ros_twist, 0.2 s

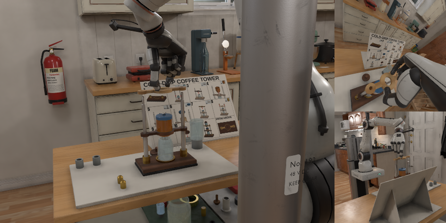R 701 -1 291, 0 0 -100, 70 -72 0, 31, tips 22 30 162, 22 103 164, 9 64 89, -15 61 79, -32 59 72. Camera -254 313 466, 92 -31 -25, -33 -94 -4

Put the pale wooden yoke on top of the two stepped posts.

twist: {linear: {x: -0.001, y: -0.002, z: -0.010}, angular: {x: -0.03, y: -0.01, z: 0.00}}
gripper: {position: 0.016}
thumb: {thumb_x: 0.000, thumb_y: 0.000, thumb_z: 0.000}
index: {index_x: 0.000, index_y: 0.000, index_z: 0.000}
middle: {middle_x: 0.000, middle_y: 0.000, middle_z: 0.000}
ring: {ring_x: 0.000, ring_y: 0.000, ring_z: 0.000}
little: {little_x: 0.000, little_y: 0.000, little_z: 0.000}
